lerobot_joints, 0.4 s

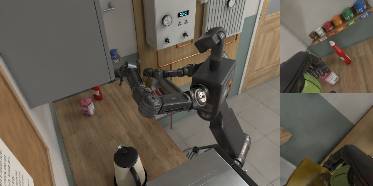R joints 47 19 -58 92 -15 -89 76, 617 -145 951, 42 -21 -88, 78 -41 47, 0, tips 15 43 122, 20 58 126, 4 58 125, -12 52 122, -27 54 109. L joints 144 62 -127 109 84 -53 42, 528 288 1216, 24 -3 -97, -96 12 -24, 42, tips 15 -19 124, 21 -75 125, 4 -75 125, -12 -76 122, -27 -78 109. Torso joints 464. Base. Camera -269 1084 2002, 48 -61 -62, -83 -56 -9
{"right_j1.pos": 47.1, "right_j2.pos": 19.0, "right_j3.pos": -57.7, "right_j4.pos": 91.9, "right_j5.pos": -15.4, "right_j6.pos": -89.5, "right_j7.pos": 75.9, "right_grip.pos": 0, "right_thumb_x.pos": 14.7, "right_thumb_y.pos": 43.4, "right_thumb_z.pos": 122.0, "right_index_x.pos": 20.5, "right_index_y.pos": 57.8, "right_index_z.pos": 125.5, "right_middle_x.pos": 4.0, "right_middle_y.pos": 57.8, "right_middle_z.pos": 125.4, "right_ring_x.pos": -12.4, "right_ring_y.pos": 52.0, "right_ring_z.pos": 121.9, "right_little_x.pos": -27.3, "right_little_y.pos": 54.3, "right_little_z.pos": 109.4, "left_j1.pos": 144.3, "left_j2.pos": 62.1, "left_j3.pos": -127.0, "left_j4.pos": 108.6, "left_j5.pos": 84.3, "left_j6.pos": -53.3, "left_j7.pos": 41.6, "left_grip.pos": 43, "left_thumb_x.pos": 15.0, "left_thumb_y.pos": -18.6, "left_thumb_z.pos": 124.4, "left_index_x.pos": 20.7, "left_index_y.pos": -74.9, "left_index_z.pos": 125.3, "left_middle_x.pos": 4.2, "left_middle_y.pos": -75.4, "left_middle_z.pos": 125.2, "left_ring_x.pos": -12.5, "left_ring_y.pos": -75.9, "left_ring_z.pos": 121.9, "left_little_x.pos": -27.4, "left_little_y.pos": -78.3, "left_little_z.pos": 109.2, "t1.pos": 463.8, "forward.pos": 0.0, "left.pos": 0.0, "turn_left.pos": 0.0}

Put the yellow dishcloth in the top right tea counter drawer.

{"right_j1.pos": 43.6, "right_j2.pos": 18.8, "right_j3.pos": -61.4, "right_j4.pos": 84.6, "right_j5.pos": -24.3, "right_j6.pos": -82.7, "right_j7.pos": 84.3, "right_grip.pos": 0, "right_thumb_x.pos": 18.8, "right_thumb_y.pos": 64.1, "right_thumb_z.pos": 112.0, "right_index_x.pos": 19.9, "right_index_y.pos": 42.5, "right_index_z.pos": 119.5, "right_middle_x.pos": 4.6, "right_middle_y.pos": 49.9, "right_middle_z.pos": 121.6, "right_ring_x.pos": -12.5, "right_ring_y.pos": 52.8, "right_ring_z.pos": 121.9, "right_little_x.pos": -27.4, "right_little_y.pos": 54.2, "right_little_z.pos": 109.4, "left_j1.pos": 144.3, "left_j2.pos": 62.1, "left_j3.pos": -127.0, "left_j4.pos": 108.6, "left_j5.pos": 84.4, "left_j6.pos": -53.3, "left_j7.pos": 41.5, "left_grip.pos": 43, "left_thumb_x.pos": 14.9, "left_thumb_y.pos": -18.2, "left_thumb_z.pos": 124.3, "left_index_x.pos": 20.7, "left_index_y.pos": -75.2, "left_index_z.pos": 125.3, "left_middle_x.pos": 4.1, "left_middle_y.pos": -75.4, "left_middle_z.pos": 125.2, "left_ring_x.pos": -12.5, "left_ring_y.pos": -76.2, "left_ring_z.pos": 121.9, "left_little_x.pos": -27.3, "left_little_y.pos": -78.9, "left_little_z.pos": 109.2, "t1.pos": 463.2, "forward.pos": 0.1, "left.pos": 0.1, "turn_left.pos": 0.0}
